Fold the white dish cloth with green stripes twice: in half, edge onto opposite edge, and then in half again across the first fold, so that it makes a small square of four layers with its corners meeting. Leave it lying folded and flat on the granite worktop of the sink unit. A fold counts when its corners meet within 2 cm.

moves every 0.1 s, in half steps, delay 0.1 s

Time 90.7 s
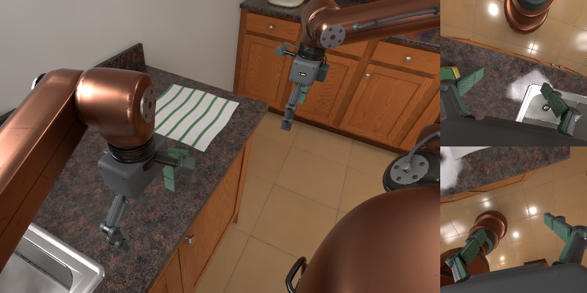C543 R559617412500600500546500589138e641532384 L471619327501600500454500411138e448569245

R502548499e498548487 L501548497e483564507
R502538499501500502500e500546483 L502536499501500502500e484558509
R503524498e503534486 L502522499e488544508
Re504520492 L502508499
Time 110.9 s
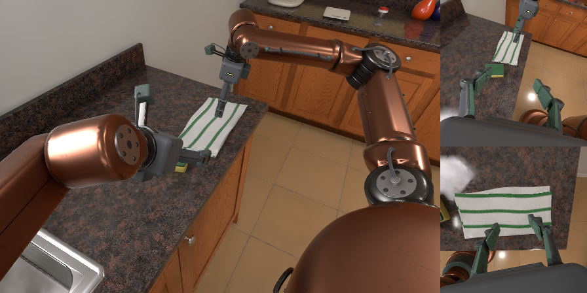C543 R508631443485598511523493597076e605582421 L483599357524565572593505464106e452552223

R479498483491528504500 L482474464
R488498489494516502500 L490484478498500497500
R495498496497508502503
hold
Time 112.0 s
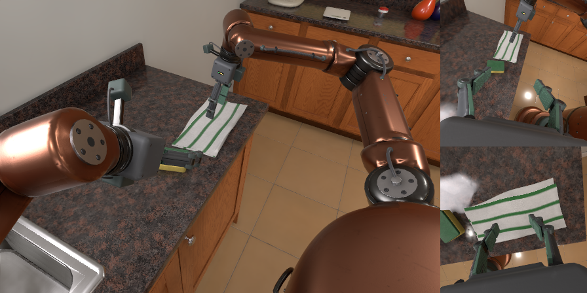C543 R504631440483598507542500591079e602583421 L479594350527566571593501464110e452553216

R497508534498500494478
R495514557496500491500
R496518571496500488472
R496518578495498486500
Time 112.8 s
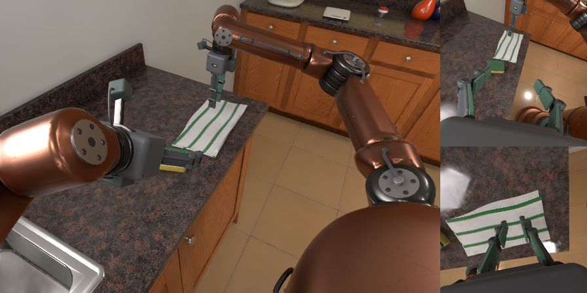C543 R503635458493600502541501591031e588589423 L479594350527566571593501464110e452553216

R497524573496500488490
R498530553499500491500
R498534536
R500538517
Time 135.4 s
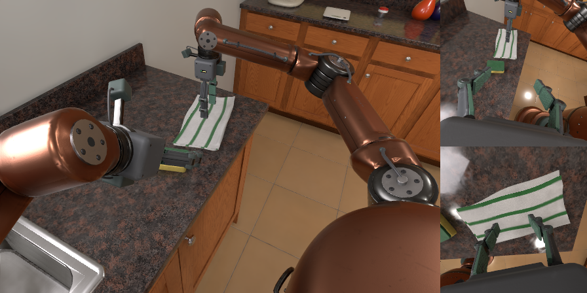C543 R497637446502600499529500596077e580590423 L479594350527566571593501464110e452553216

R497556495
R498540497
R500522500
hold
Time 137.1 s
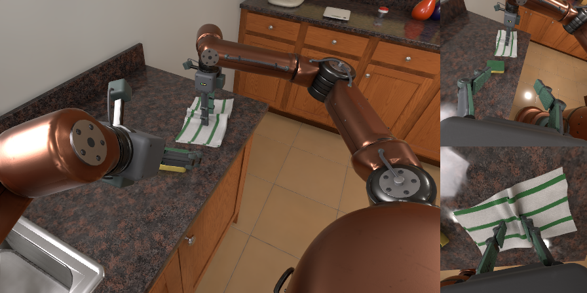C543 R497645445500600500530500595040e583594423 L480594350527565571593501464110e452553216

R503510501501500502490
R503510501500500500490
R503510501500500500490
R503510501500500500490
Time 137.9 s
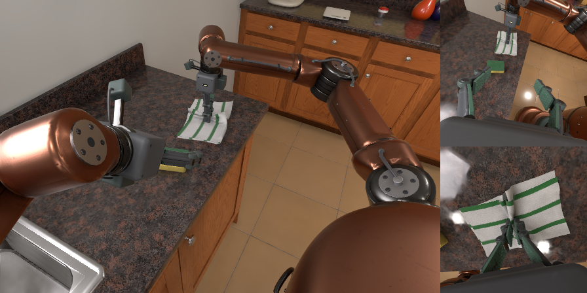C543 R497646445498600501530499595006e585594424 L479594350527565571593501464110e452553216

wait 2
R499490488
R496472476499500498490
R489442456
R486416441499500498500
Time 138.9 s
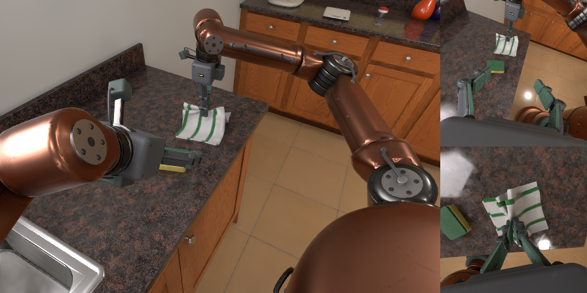C543 R494630433498600501530499595004e581588423 L479594350527566571593501464110e452553216

R489418442e477434484
R490440458e485446486
R496468476e493468490 Le502496499
hold
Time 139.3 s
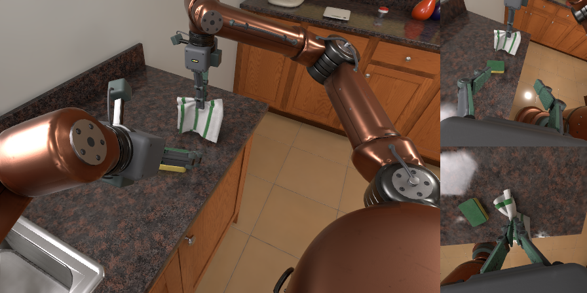C543 R492615423500600501530499595004e577577420 L479594350527566571593501464110e452553216

hold
hold
hold
hold
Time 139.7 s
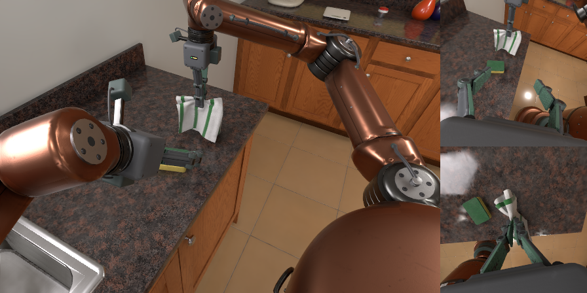C543 R492614422500600500530500595004e577575420 L480594350527565571593501464110e452553216

hold
hold
hold
hold
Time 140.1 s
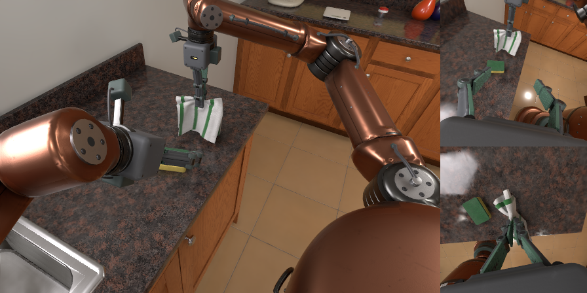C543 R492614422500600500530500595004e577575420 L479594350527565571593501464110e452553216

hold
hold
hold
hold
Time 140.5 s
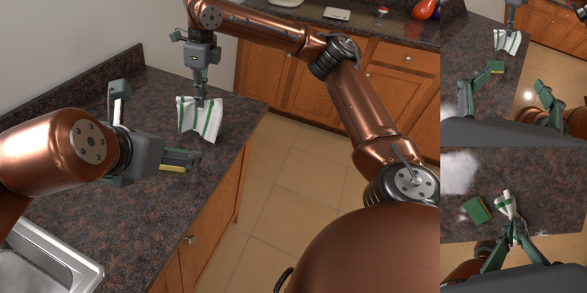C543 R492614422500600500530500595004e577575420 L479594350527565571593501464110e452553216

hold
hold
hold
hold
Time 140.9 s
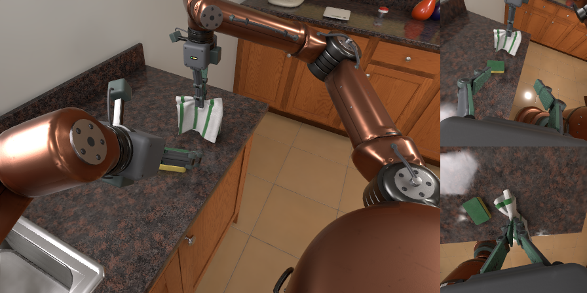C543 R491614422500600500530500595004e577575420 L479594350527565571593501464110e452553216

hold
hold
hold
hold
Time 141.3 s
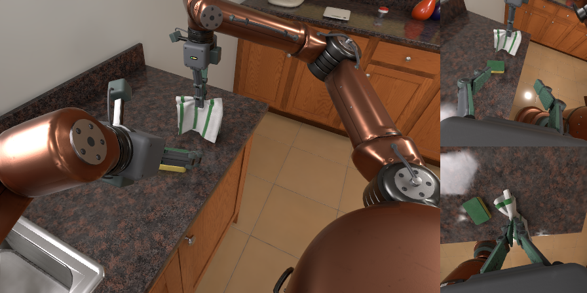C543 R491614422500600500530500595004e577575420 L479594350527565571593501464110e452553216

R498498497500510500500
R497500492500520500500
R495502489500532500500
R496506491500538500500
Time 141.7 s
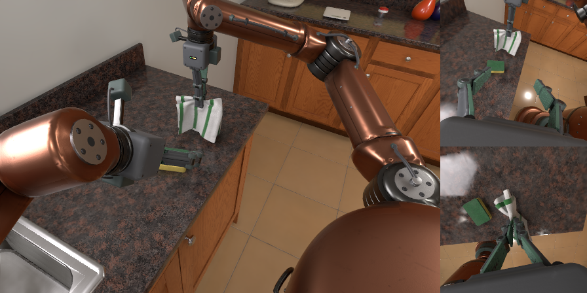C543 R491614422500600500534500594004e577575420 L479594350527566571593501464110e452553216

R504518502498534501500
R513532518495526503500
R530540543487516506500
R540538562481508511500
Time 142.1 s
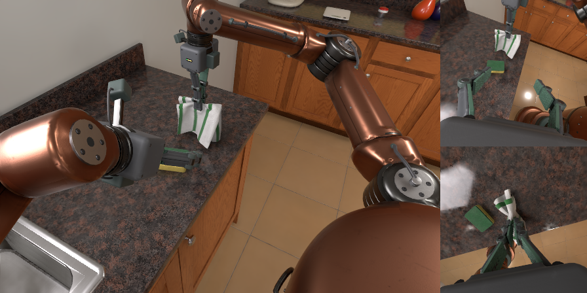C543 R491616421500600500552501586004e578576420 L479594350527565571593501464110e452553216

R551534577479504515500
R554532582475500517500
R554534582472500519500
R552538578467500523500
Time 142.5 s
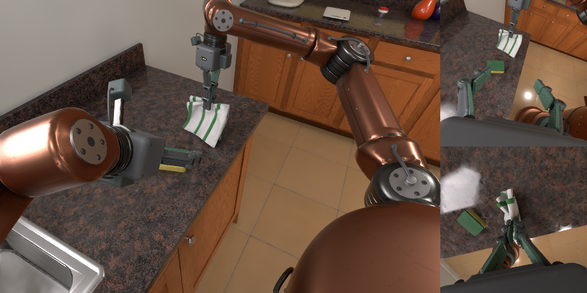C543 R499623433492599488554514583004e589578421 L479594350527565571593501464110e452553216

R549544575464500525500
R548546574462502526500e533516502
R547548572464502525500e515522504
R546550570464502525500e497526507
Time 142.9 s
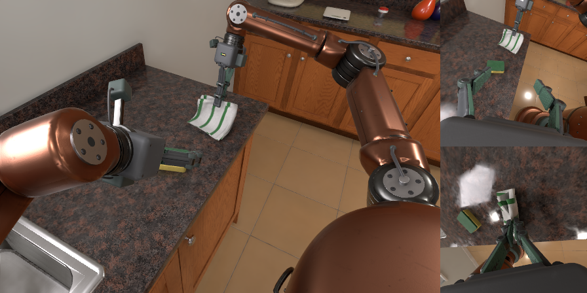C543 R507630446479592468550538578004e597581422 L479594350527565571593501464110e452553216

R545552569465500524500
R545550569464500522500
R541544559469500519500
R531534544477500516500
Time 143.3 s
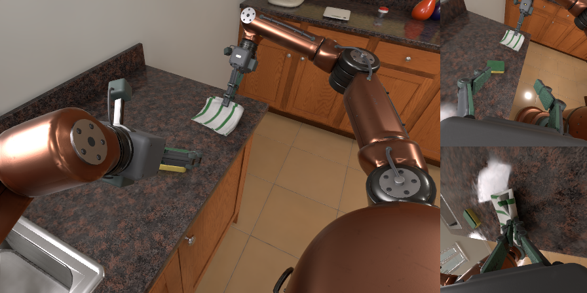C543 R515638458467580450544560567004e594587423 L480594350526565571593501464110e452553216

R517522525487500509500
hold
R504502502
R502498499500500500500
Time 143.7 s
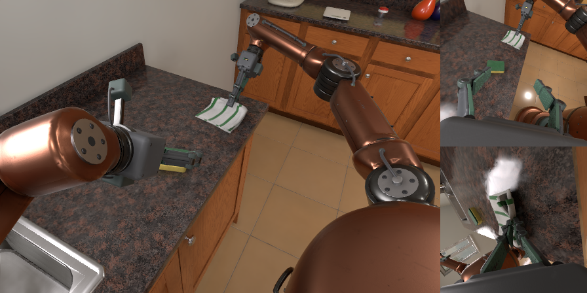C543 R519643464461571441539570560004e586593424 L479594350527566571593501464110e452553216

hold
R500500500498500501500
hold
R499500498
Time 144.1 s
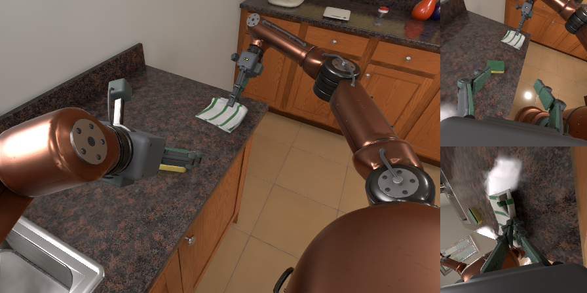C543 R519643464461571441539570559004e586593424 L480594350527566571593501464110e452553216

hold
hold
hold
hold
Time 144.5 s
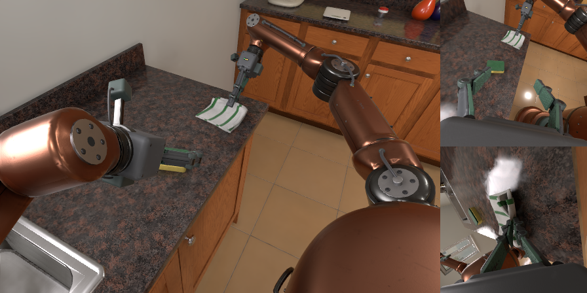C543 R519643464461571441539571559004e586593424 L479594350527566571593501464110e452553216

R501498502500500500510
R505496504500500500513
R508486512503500498500
R513474518507500495508
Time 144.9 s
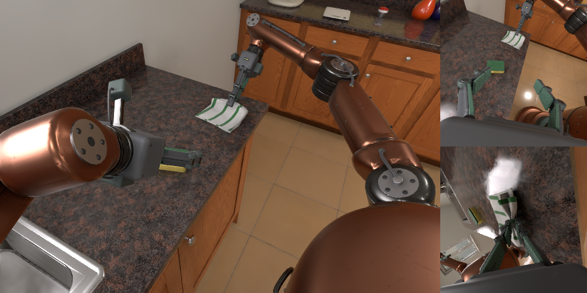C543 R519643464461571441539571559016e585593424 L479594350527566571593501464110e452553216

R520452525515500490500
R528440527520500486515
R524446513527500483500
R514462493531500481526
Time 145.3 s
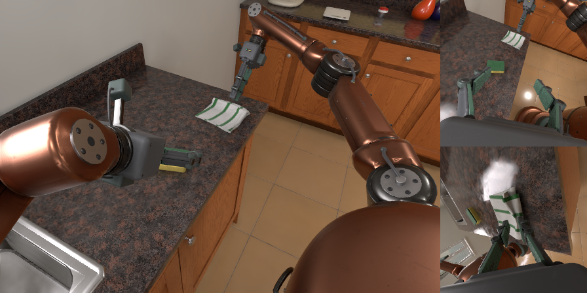C543 R523635468465578447543563565027e584590423 L479594350527566571593501464110e452553216

R504482471531500478500
R499490457533500477524
R498494448532500480500
R497496443532498480521
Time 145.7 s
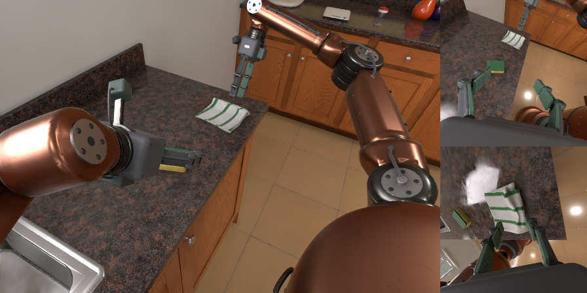C543 R523632464476590463549544575062e596583422 L479594350527566571593501464110e452553216

R497496443532500480500
R496496445532500480526
R495498447532500480500
R496502449531500481521
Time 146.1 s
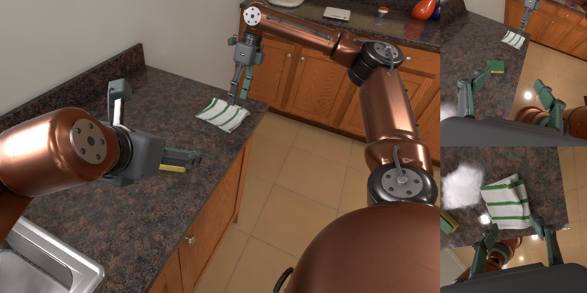C543 R523631454489598484554520582092e607578419 L479594350527566571593501464110e452553216

R497512453528500481500
R496522459525500483500
R497544468515498487500
R500562478e504502499
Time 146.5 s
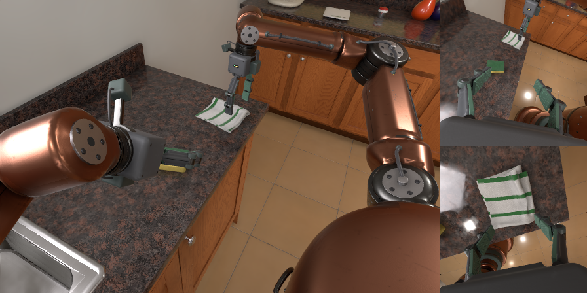C543 R522634447498600498555503583104e608577419 L479594350527566571593501464110e452553216

R502568489
R502560496500500500500
R501538497
hold
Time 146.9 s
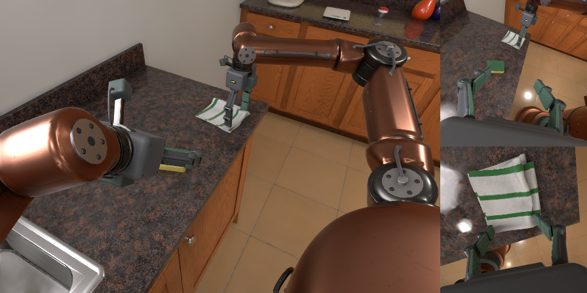C543 R522644446500600500555500584104e608578419 L479594350527566571593501464110e452553216

hold
R500500500
hold
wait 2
R500480500
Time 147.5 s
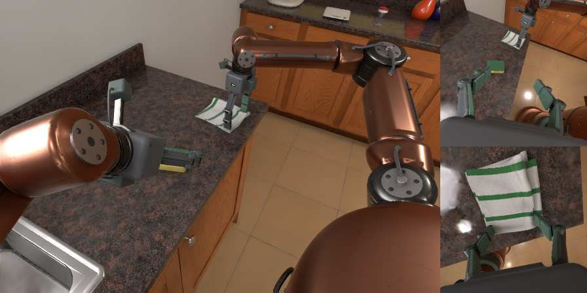C543 R522646445500600500555500584104e608579419 L479594350527566571593501464110e452553216

R500456500
R498422501
R496400501500500500512
R486386507
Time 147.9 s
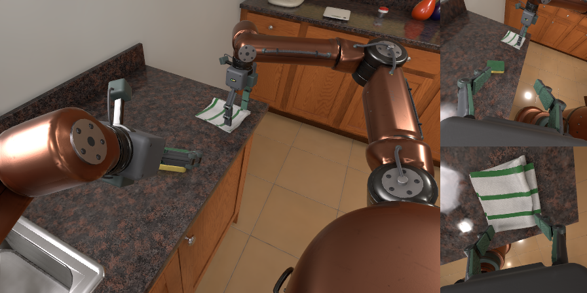C543 R522640446500600500555500584104e608578419 L479594350527566571593501464110e452553216

R474382515500500500524
R463386523
R458394527502500499517
R461414524
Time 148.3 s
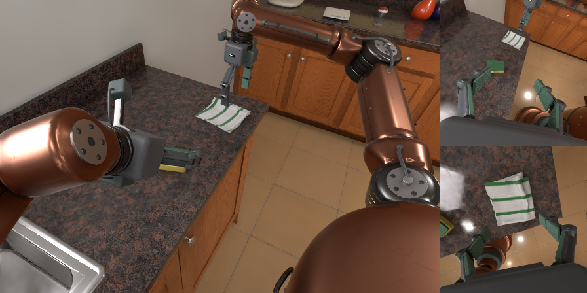C543 R519621448499600500555501584126e601576420 L479594350527566571593501464110e452553216

R469436519
R482464510e463486499
hold
R498494501500500500500
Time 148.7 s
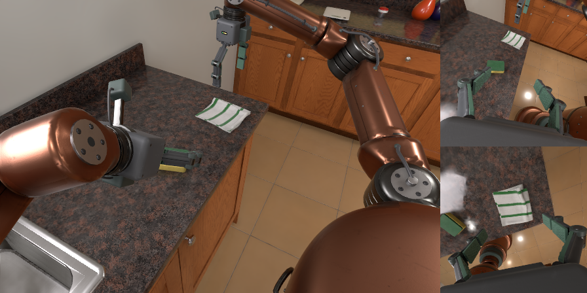C543 R513609451500600500555500584135e591575420 L479594350527566571593501464110e452553216

hold
hold
hold
hold
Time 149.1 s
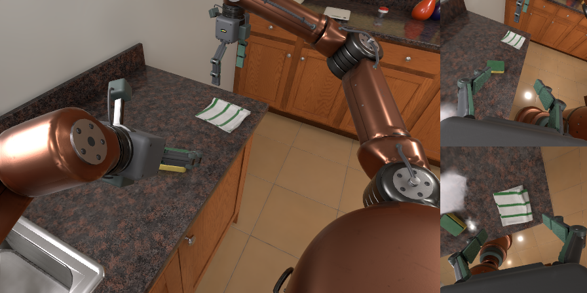C543 R513608452500600500555500584135e590574420 L479594350527566571593501464110e452553216

R499508506500500500486
R496518512500500500471
R494526519
R490530521500500500465
R490528521
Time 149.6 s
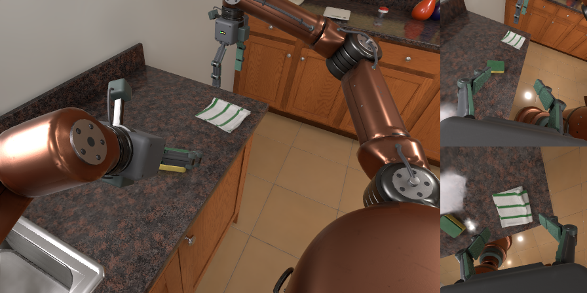C543 R512611453500600500554500584118e590575420 L479594350527566571593501464110e452553216

R492528520500500500467
R493528522
R491528523503500501471
R491528523
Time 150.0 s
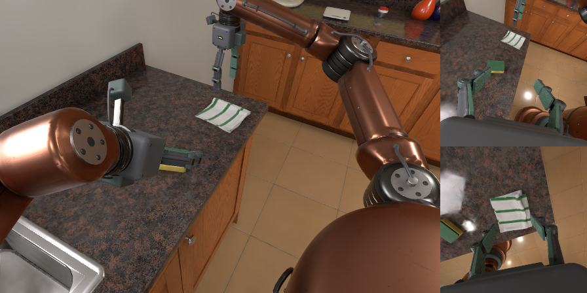C543 R511615457500600499554500584082e588577421 L479594350527566571593501464110e452553216

R492528520501500502475
R492530520500500500500
R490530521500500500479
R490528521
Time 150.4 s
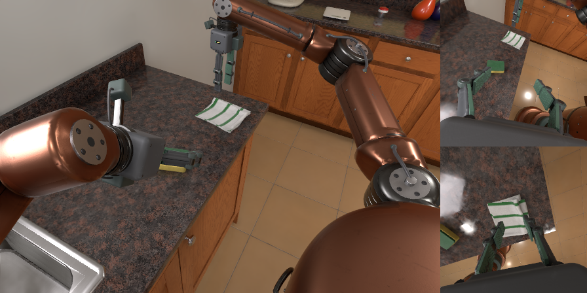C543 R509620461500600500555500584048e586579421 L479594350527566571593501464110e452553216

R491528523500500500475
R492528520
R493530522501500502479
R494530519
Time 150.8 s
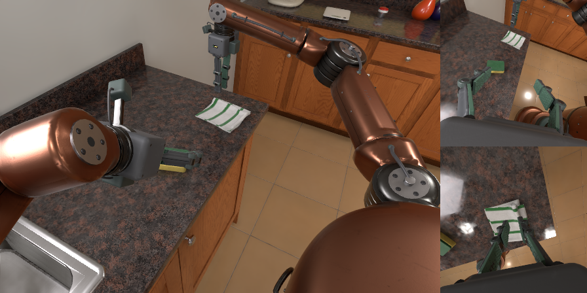C543 R507626465500600499554500584017e582581422 L479594350527566571593501464110e452553216

R495530518503500501486
R497536517
R499544516
R502554513
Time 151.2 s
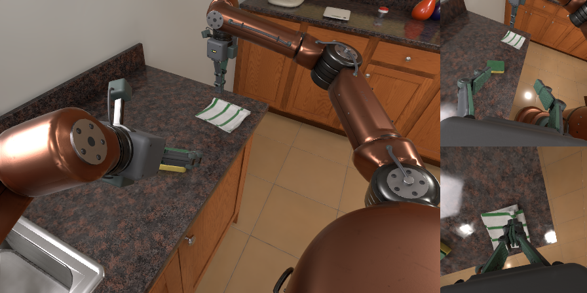C543 R507631468500600500554500584000e582583422 L479594350527566571593501464110e452553216

R504560512
R507558510
R506550508
R503532505
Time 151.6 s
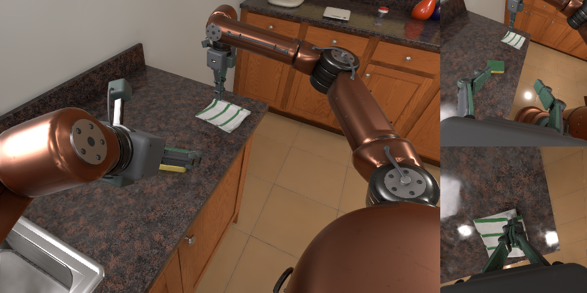C543 R507640470500600500554500584000e582587423 L479594350527566571593501464110e452553216

hold
hold
hold
hold
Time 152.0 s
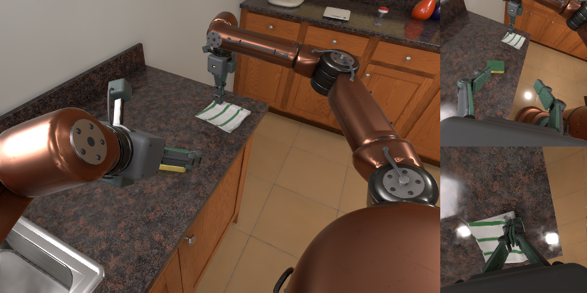C543 R507644471500600501554500584000e583588423 L479594350527565571593501464110e452553216

R502484499500500500510
R502462499500500500518e493482497 Le500500500
R502436499e492474496
R501422497500500500525e487470495
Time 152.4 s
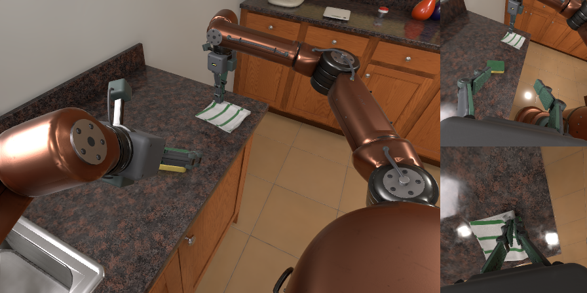C543 R507641471500600500554500584009e583587423 L479594350527566571593501464110e452553216

R501424494
R502438492500500500522
R503450491
R503454491500500500523
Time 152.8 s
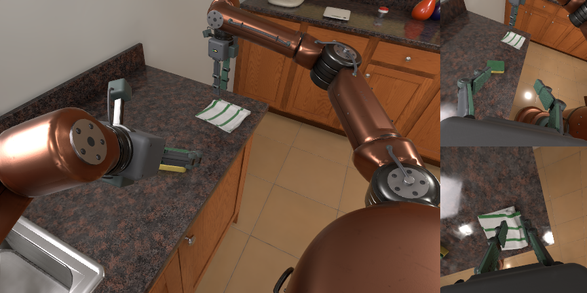C543 R507629470500600501554500584038e581583422 L479594350527566571593501464110e452553216

R505454489
R504454488499500498521
R504456488
R504458488500500500524
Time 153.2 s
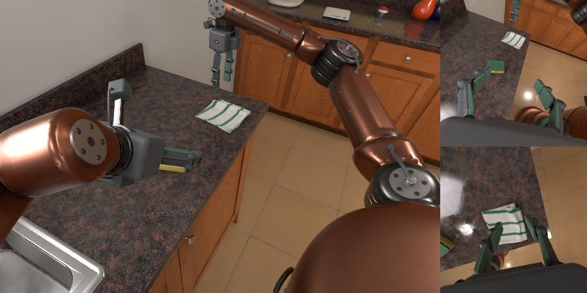C543 R508622468500600500554500584064e581580421 L479594350527566571593501464110e452553216

R504456488500500500500
R505456487500500500522
R504456485
R503456486500500500521
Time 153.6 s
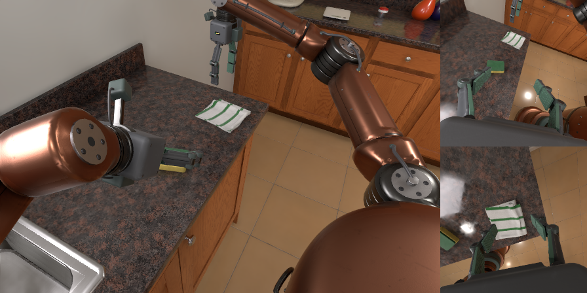C543 R509615466500600500554500584093e581578421 L480594350527566571593501464110e452553216

R504458488
R505462489e498474494
R504474492
hold
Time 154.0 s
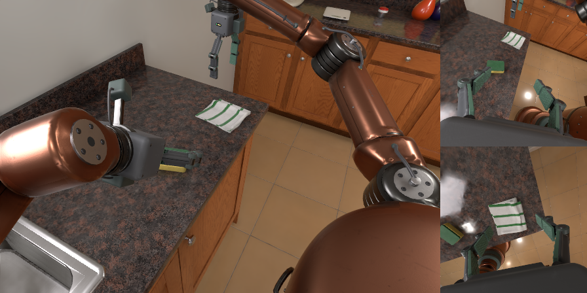C543 R509608464500600500554500584111e580575420 L479594350527566571593501464110e452553216

hold
hold
hold
hold
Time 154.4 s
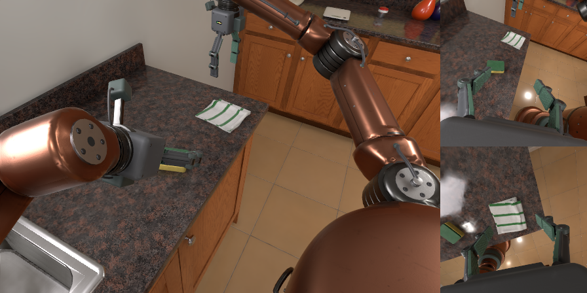C543 R510607464500600500554500584111e581574420 L479594350527566571593501464110e452553216

hold
hold
hold
hold
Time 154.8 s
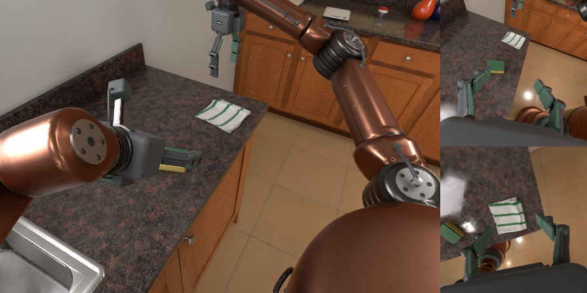C543 R510607464500600500554500584111e580574420 L479594350527566571593501464110e452553216

done
